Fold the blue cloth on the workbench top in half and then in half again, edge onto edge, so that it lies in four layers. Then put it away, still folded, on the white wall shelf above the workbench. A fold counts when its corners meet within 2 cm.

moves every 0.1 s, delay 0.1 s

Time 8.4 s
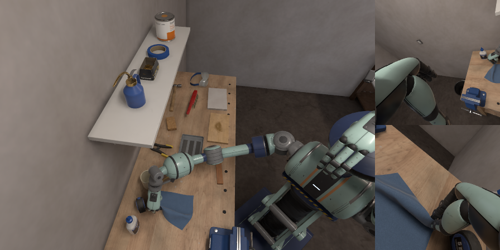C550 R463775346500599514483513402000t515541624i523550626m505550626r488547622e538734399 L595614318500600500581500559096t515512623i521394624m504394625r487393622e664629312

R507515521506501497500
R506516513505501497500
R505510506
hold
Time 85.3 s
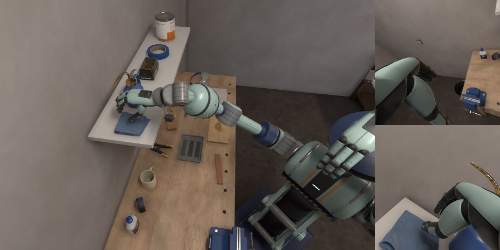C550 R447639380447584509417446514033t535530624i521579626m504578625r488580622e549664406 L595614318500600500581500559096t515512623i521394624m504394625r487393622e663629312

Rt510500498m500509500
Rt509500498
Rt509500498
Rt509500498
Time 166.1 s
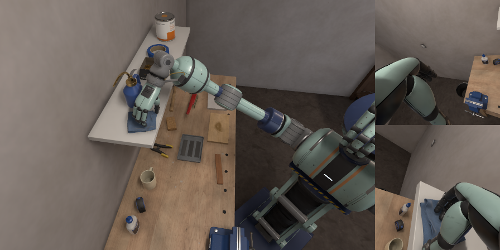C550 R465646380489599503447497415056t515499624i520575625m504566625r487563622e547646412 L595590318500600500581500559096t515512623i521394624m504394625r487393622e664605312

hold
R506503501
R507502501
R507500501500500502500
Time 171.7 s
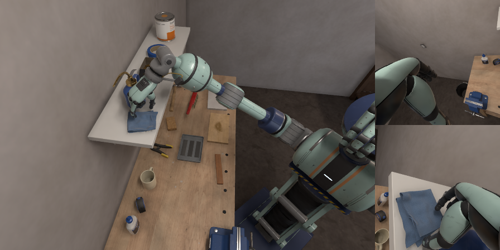C550 R458644387485598512423496436034t519508624i521581625m506533592r490531591e547647416 L595590318500600500581500559096t515512623i521394624m504394625r487393622e664605312

R505508502
R505506500
R505504499
Rt502500501
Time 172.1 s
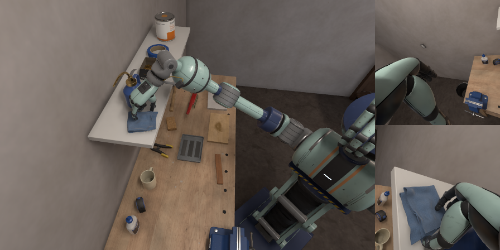C550 R459646387484598512423495436033t517509624i521581625m506533591r490531587e547649419 L595590318500600500581500559096t515512623i521394624m504394625r487393622e664605312

Rt505499501
Rt507499501
Rt509499500
R503505501501500499500t510499500
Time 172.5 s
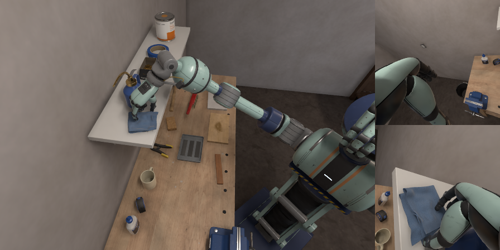C550 R459646387484598512423495436033t518509625i521581625m506533591r490531587e547649418 L595590318500600500581500559096t515512623i521394624m504394625r487393622e664605312

R503506500t510498499
R503506500501500499500
Rt507498498
Rt505498499
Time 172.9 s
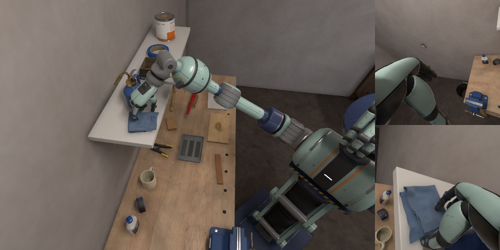C550 R459646387486598513423498436034t522508624i520581625m506533591r490531587e547648416 L595590318500600500581500559096t515512623i521394624m504394625r487393622e664605312

R502505501t500499499
Rt498500501
Rt495501502
Rt500495501
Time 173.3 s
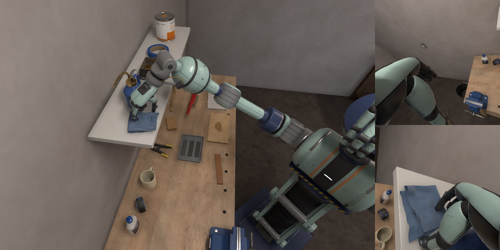C550 R459646387486598513423498436035t523507624i520581625m506533591r490531587e547648416 L595590318500600500581500559096t515512623i521394624m504394625r487393622e664605312

Rt504484500
Rt504481498
Rt502480496
Rt501489497
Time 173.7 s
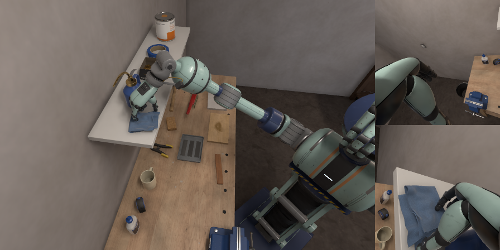C550 R459646387486598513423498436050t525491624i520580625m506533591r490531587e547648416 L595590318500600500581500559096t515512623i521394624m504394625r487393622e664605312

Rt499501500
Rt499508502
Rt499508502
hold
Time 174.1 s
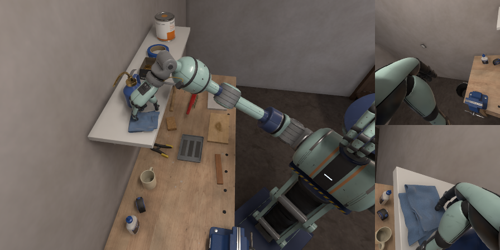C550 R459646387485598513423497436049t524493624i521581625m506533591r490531587e547648417 L595590318500600500581500559096t515512623i521394624m504394625r487393622e664605312

Rt500503501
Rt499505501
Rt499507501
Rt499508501
hold
Rt502505500
R502504501t504503500
R502502501t504501500
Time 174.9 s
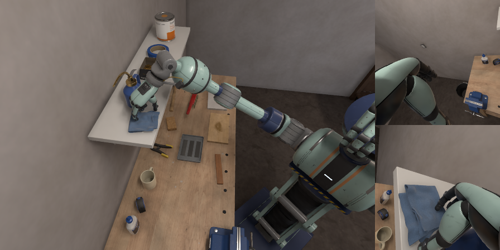C550 R459646387486598513423498436044t522498624i521581625m506533591r490531587e547648416 L595590318500600500581500559096t515512623i521394624m504394625r487393622e664605312

R503501501t504499500
R503499500t503496500
R505496500499501501500t503494499
R506492501498500502500t498497500
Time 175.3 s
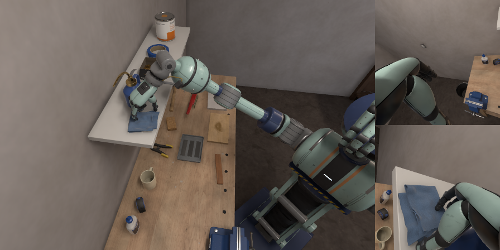C550 R458646387486598513423498436047t527495624i521581625m506533591r490531587e547647415 L594590318500600500581500559096t515512623i521394624m504394625r487393622e664605312

R507489503498500502500t497500500
R507488505498500502500t497502501
R507492504t498502500
hold
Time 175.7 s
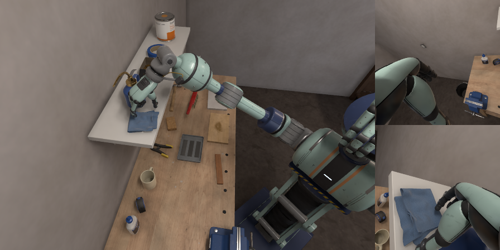C550 R459641388484598510423494436048t524494625i521581625m506533591r490531587e549643413 L595590318500600500581500559096t515512623i521394624m504394625r487393622e664605312

R506501500
hold
L502501501
Rt498502500
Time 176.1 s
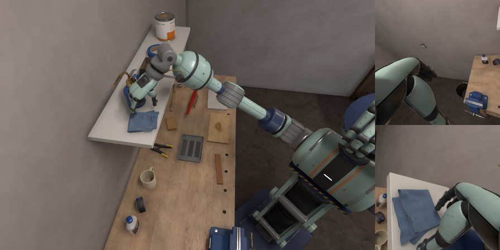C550 R458640388484598511423494436047t523495624i521581625m506533591r490531587e549643412 L594590318500600500581499559096t515512623i521394624m504394625r487393622e664605312

Rt495514500
Rt496513500
hold
hold
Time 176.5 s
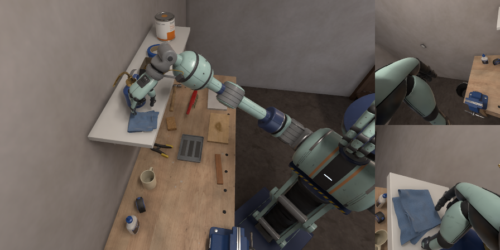C550 R458640388484598511423494436034t519508624i521581625m506533591r490531587e549643412 L595590318500600500581500559096t515512623i521394624m504394625r487393622e664605312

hold
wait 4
R507503492501495502500
R507503484502490503500
R507503479502488503500
